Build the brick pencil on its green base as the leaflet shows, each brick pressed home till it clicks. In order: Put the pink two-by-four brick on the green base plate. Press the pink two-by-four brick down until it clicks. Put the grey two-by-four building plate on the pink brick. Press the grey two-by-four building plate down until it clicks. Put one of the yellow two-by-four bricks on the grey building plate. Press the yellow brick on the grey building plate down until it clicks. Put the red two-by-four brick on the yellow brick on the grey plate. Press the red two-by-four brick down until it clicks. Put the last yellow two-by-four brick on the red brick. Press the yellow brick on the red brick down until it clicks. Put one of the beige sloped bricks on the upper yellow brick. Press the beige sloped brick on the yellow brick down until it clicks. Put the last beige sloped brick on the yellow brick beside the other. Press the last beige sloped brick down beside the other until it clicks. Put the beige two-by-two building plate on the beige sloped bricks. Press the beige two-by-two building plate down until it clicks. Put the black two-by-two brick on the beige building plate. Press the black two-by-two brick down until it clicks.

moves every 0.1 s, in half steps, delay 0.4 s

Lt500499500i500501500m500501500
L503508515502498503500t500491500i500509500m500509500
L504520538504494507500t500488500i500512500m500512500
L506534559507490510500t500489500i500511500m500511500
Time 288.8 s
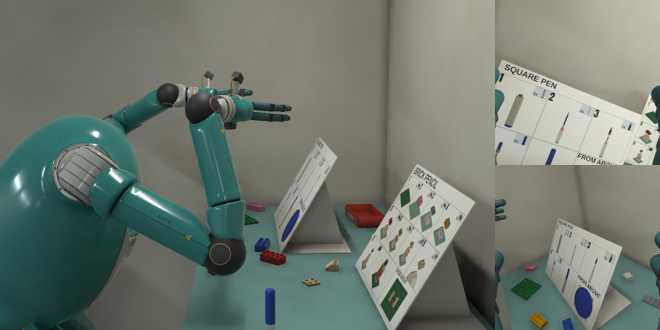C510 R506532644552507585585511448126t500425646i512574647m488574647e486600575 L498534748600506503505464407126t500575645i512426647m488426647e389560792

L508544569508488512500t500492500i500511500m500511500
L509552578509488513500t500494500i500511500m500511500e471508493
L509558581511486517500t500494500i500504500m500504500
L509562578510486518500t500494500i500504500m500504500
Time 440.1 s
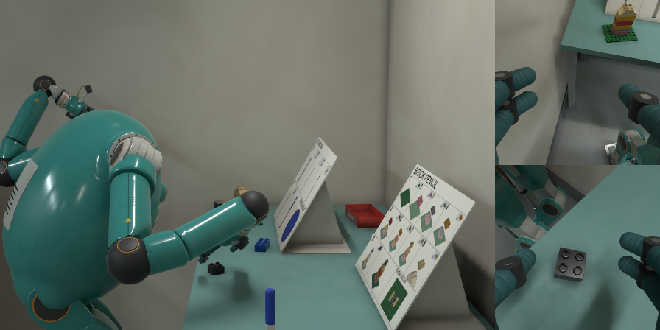C510 R480620644463564567575478562073t500454645i512544646m488544647e440601567 L383559795581557515518500402071t500545645i512456647m488456647e313589755

R500530500
R500518500
R500510500
hold
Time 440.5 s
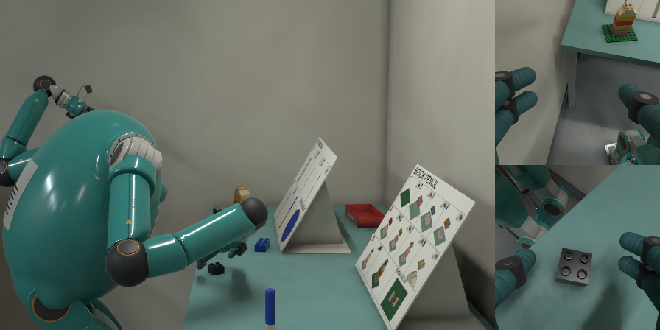C510 R479626646462564567575479563073t500454645i512544646m488544647e439603568 L383559795580557515518500402071t500545645i512456647m488456647e313589755

hold
Rt500497501m500492500
Rm500487501
Rt500501500m500483498
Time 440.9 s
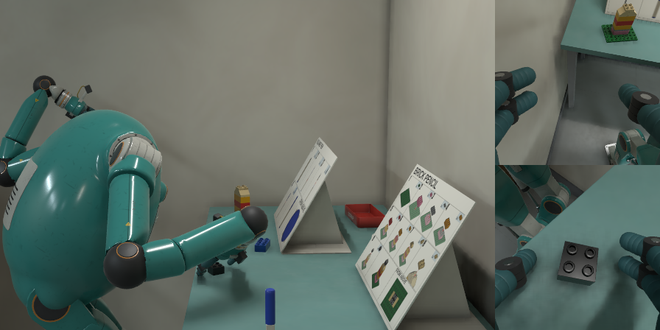C510 R479629646461564566575480563072t500456645i512544646m488544647e439603568 L383559795581557515518500402071t500545645i512456647m488456647e313589755

Rt500518500m500484498
Rm500485497
Rm500487498
Rt500509500m500488498
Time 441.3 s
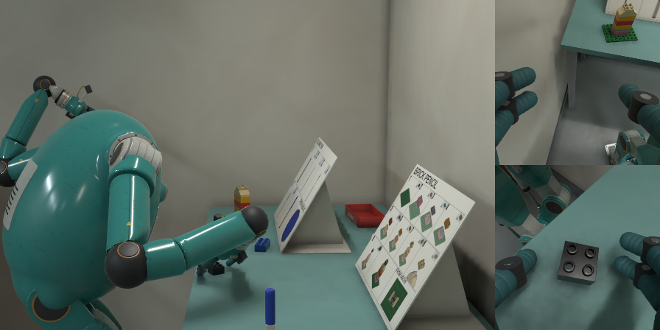C510 R479629646461564566575480563067t500455645i512544646m488536647e439603568 L383559795581557515518500402071t500545645i512456647m488456647e313589755

Rt500507499m500489498
Rt500509499m500489498
Rt500511499m500489498
Rt500512498m500488497
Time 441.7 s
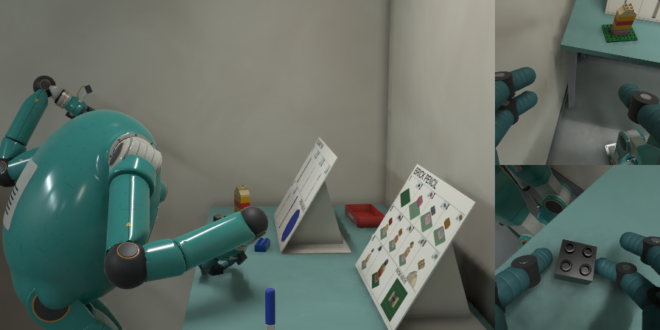C510 R479630646461564566575480563042t500472645i512544646m488518644e438604568 L383559795581557515518500402071t500545645i512456647m488456647e313589755

Rt500513498
R501500502t500513497m500486496
R502478506
R504454517499502498500t500513497
R505442540m500484494
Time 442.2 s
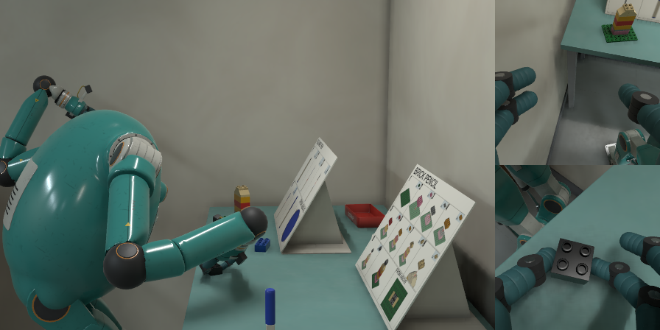C510 R479629646462564567575479563039t500474646i512544646m488516646e438604568 L383559795581557515518500402071t500545645i512456647m488456647e313589755

R508444565500502500500t500513497
R509450585498504501500
R510458597e599492525
R512464603500502500500e607494537
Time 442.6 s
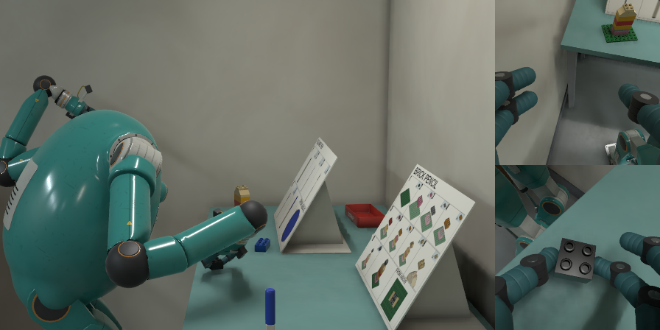C510 R479623648463565567575479563038t500476646i512544646m488518647e443601568 L383559795581557515518500402071t500545645i512456647m488456647e313589755

R511468606500502500500
R512472608500504500500
R512474608
R512476608502504499500
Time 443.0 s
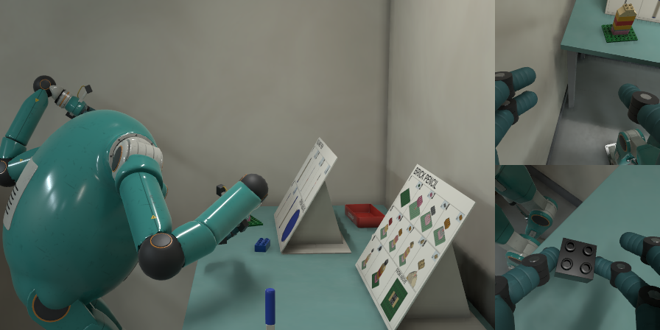C510 R481613668464566566576480562037t500477647i512544646m488518647e465599573 L383559795580558515518500402071t500545645i512456647m488456647e313589755

R513478609
R513480612500504500500
R512482610
R512482610499502498500
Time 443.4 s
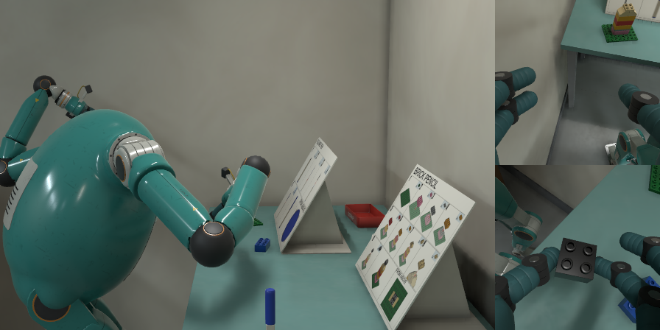C510 R484607691465566566577480561037t500477647i512544646m488518647e488597588 L383559795580558515518500402071t500545645i512456647m488456647e313589755

R513484612499502498500
R512484610499504498500
R512486610
R512488610502504499500
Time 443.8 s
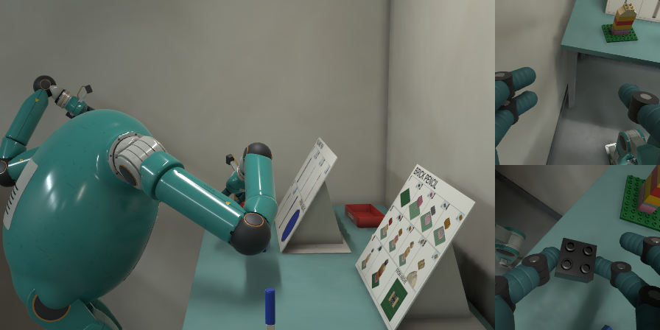C510 R487602715466566567578481559037t500477647i512544646m488518647e505598613 L383559795580558515518500402071t500545645i512456647m488456647e313589755

R512488610500504500500
R512488610499504498500
R512488608
R510490597499504498500
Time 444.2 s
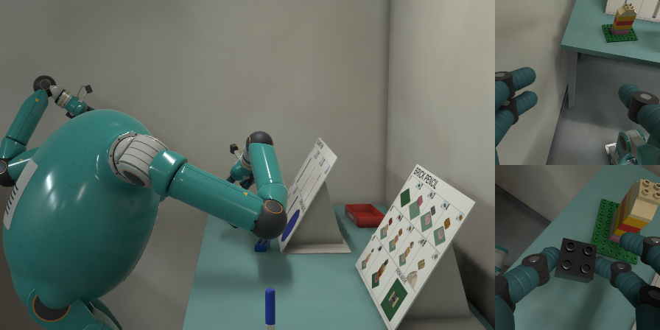C510 R490599742468567567580481557037t500477647i512544646m488518647e512596637 L383559795580558515518500402071t500545645i512456647m488456647e313589755

R508494584
R506504563502504499500
R505512543
R503510519500502500500
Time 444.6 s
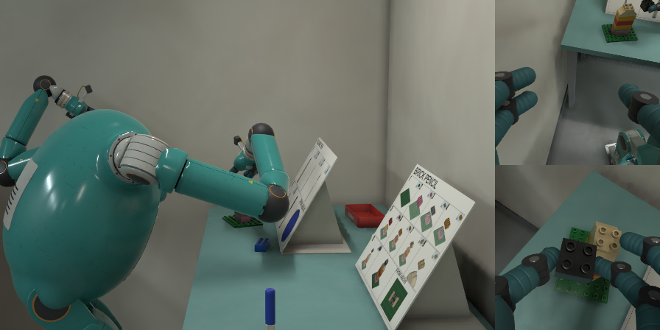C510 R492596762469568567580481556037t500477647i512544646m488518647e513590659 L383559795580558515518500402071t500545645i512456647m488456647e313589755

R502502506
hold
hold
R503498483509504496500
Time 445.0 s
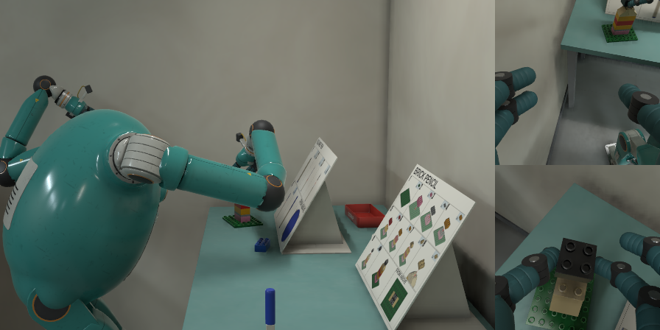C510 R493597774470568567582481555037t500477647i512544646m488518647e511589667 L383559795580558515518500402071t500545645i512456647m488456647e313589755

R508496468516508494500
R506498469511506495500
R503500483
R501504494
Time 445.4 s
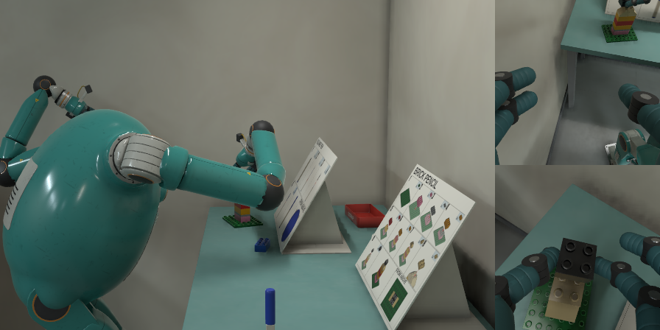C510 R494597773472567569582479553037t500477647i512544646m488518647e511590665 L383559795581557515518500402071t500545645i512456647m488456647e313589755

R502508499
R502510499
R500512500
hold
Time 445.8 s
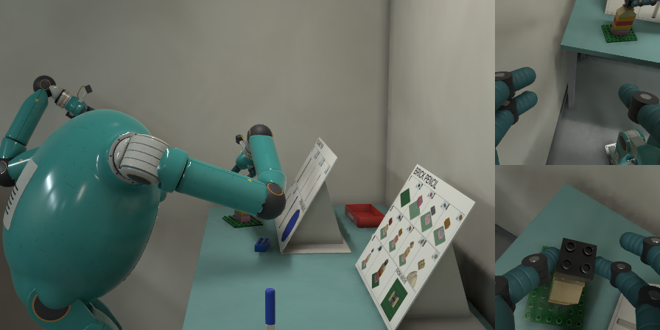C510 R495597769476564573583474550037t500477647i512544646m488518647e511593660 L383559795581557515518500402071t500545645i512456647m488456647e313589755

hold
R500500500
hold
hold
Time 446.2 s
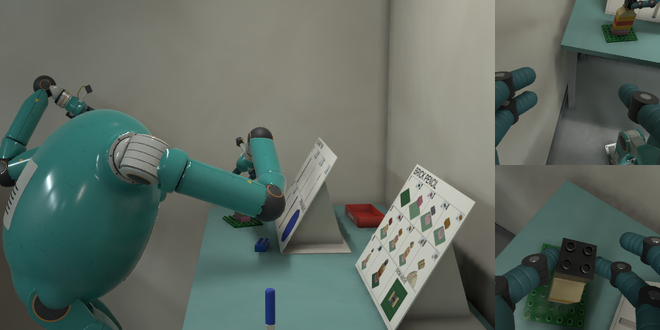C510 R495599769476564573583475550037t500477647i512544646m488518647e511594659 L383559795581557515518500402071t500545645i512456647m488456647e313589755

R499496498501500502500
R501492497
R501492497
R501498497502502499500
R499502498
R499504498
R500508500
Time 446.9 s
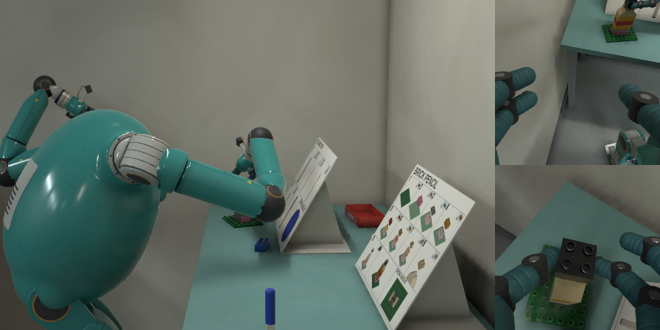C510 R495598769475563573583475550037t500477647i512544646m488518647e511594659 L383559795581557515518500402071t500545645i512456647m488456647e313589755

R500510500
R500508500
hold
hold
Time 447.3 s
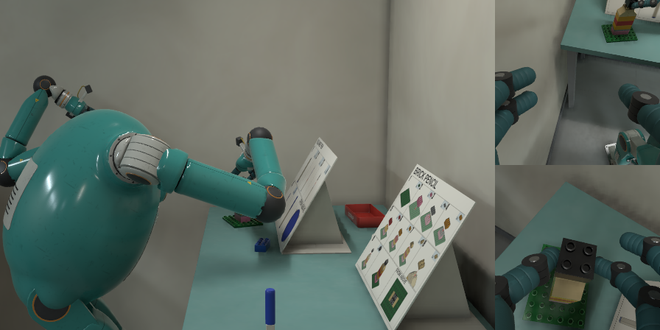C510 R495598768476563574583474549037t500477647i512544646m488518647e511595658 L383559795581557515518500402071t500545645i512456647m488456647e313589755

R500502500t500485499i500489500m500511500
Rm500510499
Rt500485499m500510499
Rt500493499m500512500
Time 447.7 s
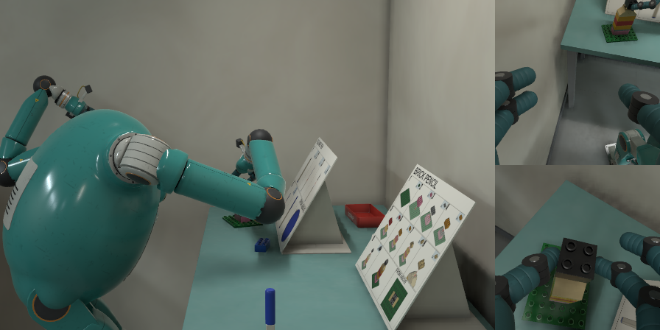C510 R495599768476563574583474549037t500477647i512544646m488519647e511595658 L383559795581557515518500402071t500545645i512456647m488456647e313589755

Rt500502500m500507500
Rt500505500m500503500
Rt500505500
Rt500503500
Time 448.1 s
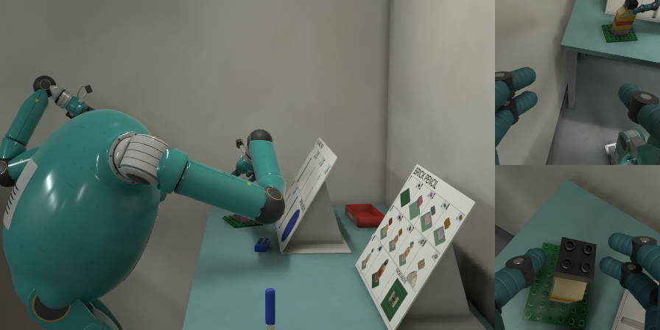C510 R495599768476563574583474549054t500461645i512534646m488532647e511595658 L383559795581557515518500402071t500545645i512456647m488456647e313589755

Rt500502500
hold
hold
Rt500514500m500490501
Rm500486498
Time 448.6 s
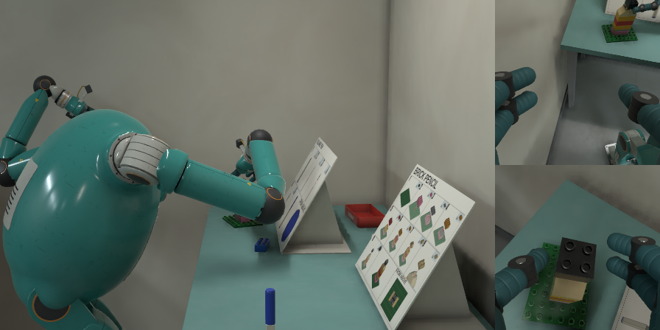C510 R495599768476563574583474549049t500467646i512533646m488533646e511595658 L383559795581557515518500402071t500545645i512456647m488456647e313589755

Rm500485498
Rm500486497
Rt500504499m500486497
Rt500507498m500485495
Rt500510497
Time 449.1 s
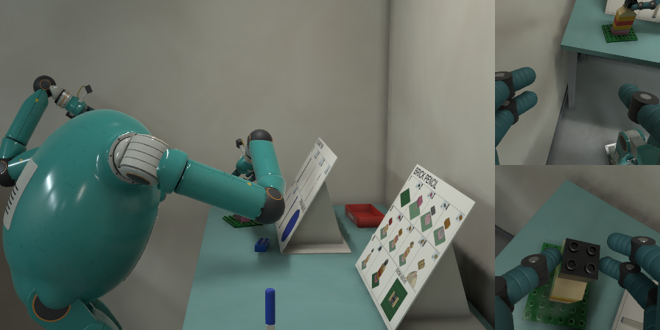C510 R495599768476563574583474549032t500479646i512533646m488523646e511595658 L383559795581557515518500402071t500545645i512456647m488456647e313589755

Rt500513496
Rt500515495
Rt500517494
hold
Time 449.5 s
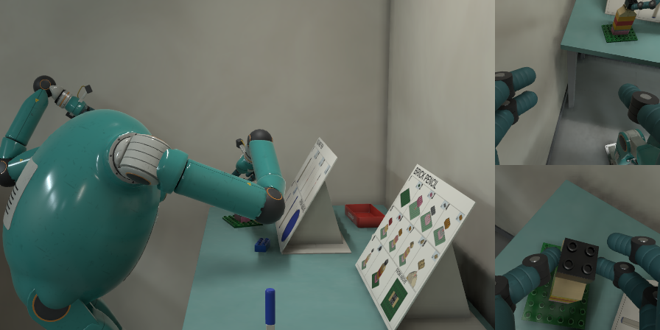C510 R495599768476563574583474549032t500478646i512533646m488520646e511595658 L383559795581557515518500402071t500545645i512456647m488456647e313589755

hold
R498496501
R498494501500498500500
R498496504500496500500
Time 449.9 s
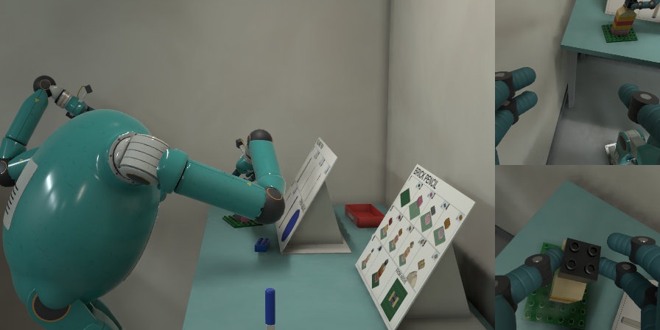C510 R495599768476563574583474549030t500481646i512533646m488523646e511595658 L383559795581557515518500402071t500545645i512456647m488456647e313589755

R498500504500496500500
R499504503
R501506502
R500508500
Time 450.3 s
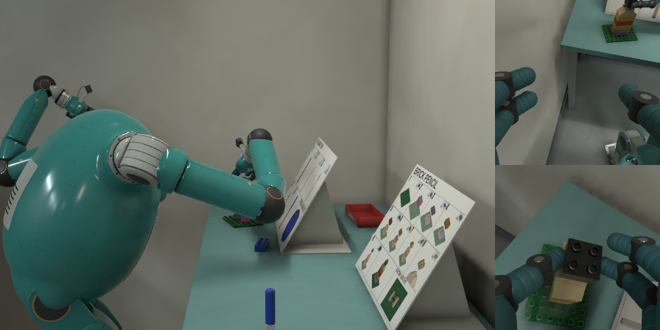C510 R494599769475563574583474550029t500482645i512533646m488523646e511595659 L383559795581557515518500402071t500545645i512456647m488456647e313589755

R500510500
hold
R502508499498500501500
hold
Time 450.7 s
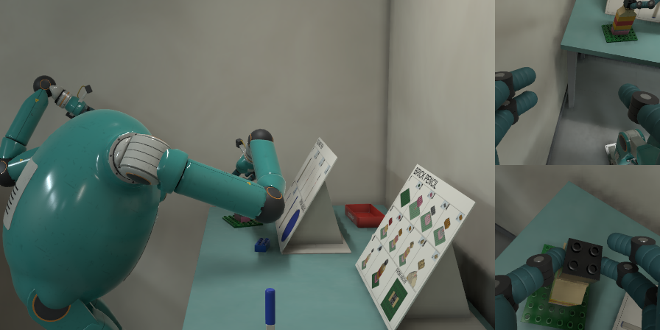C510 R494600769474563574582474551029t500482645i512533646m488524646e510595659 L383559795581557515518500402071t500545645i512456647m488456647e313589755

hold
R502500499
R499492498498502501500
R499492498500504500500
R499496498500504500500
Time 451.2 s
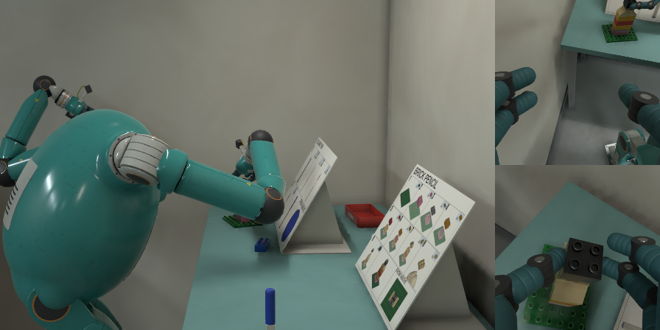C510 R494600769474563574582474551029t500483645i512533646m488524646e510595659 L383559795581557515518500402071t500545645i512456647m488456647e313589755

R499502498
R499504498500502500500
R500508500
R500510500
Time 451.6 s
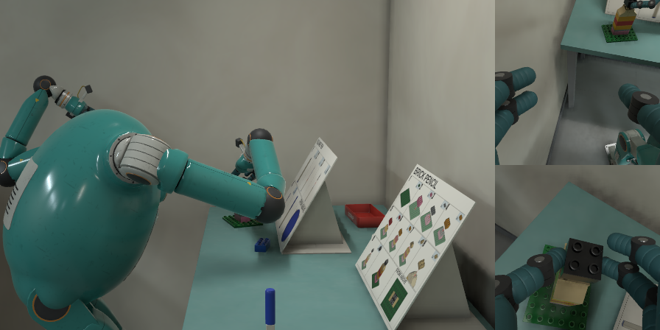C510 R494599769476563574583474549029t500483645i512533646m488524646e511595659 L383559795581557515518500402071t500545645i512456647m488456647e313589755

R500508500
hold
hold
Rt500485500i500504500m500513500
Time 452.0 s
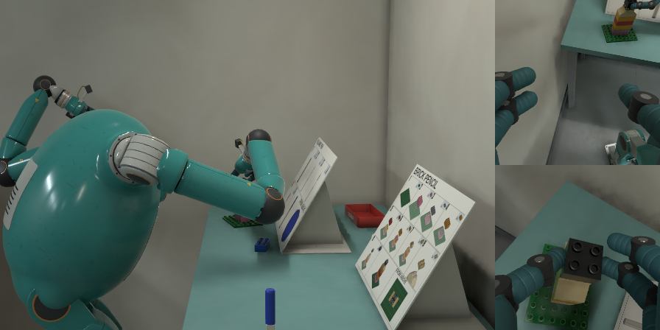C510 R494600769476563574584474548029t500483645i512533646m488524646e510596658 L383559795581557515518500402071t500545645i512456647m488456647e313589755

Rt500486499
Rt500487499m500514500
Rt500490500i500502500m500511500
Rt500496501m500504500
Rt500500501m500499500
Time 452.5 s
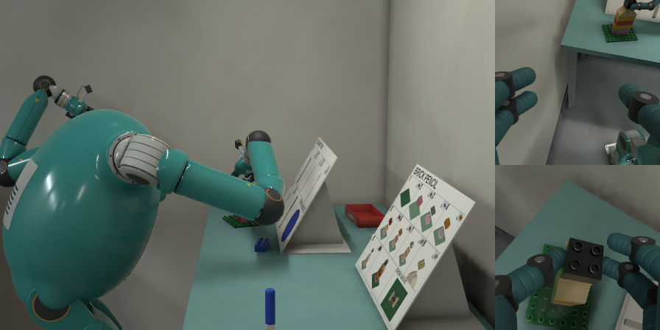C510 R494601769477563574584475548037t500477645i512535646m488528646e510596658 L383559795580557515518500402071t500545645i512456647m488456647e313589755

hold
hold
hold
R500476500499502503500t500487500i500507500m500506500
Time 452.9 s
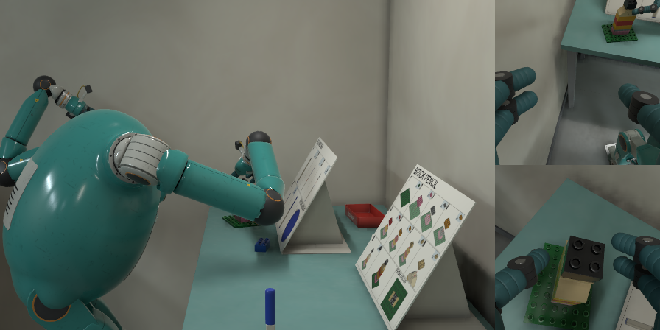C510 R494601769476563574584475548053t500468645i512537646m488538646e510596658 L383559795581557515518500402071t500545645i512456647m488456647e313589755

R503458501498506508500
R522464507494514516500
R545482513493518522500t500496500
R551496514491520523500
R545504513493520522500
R533508509496514515500
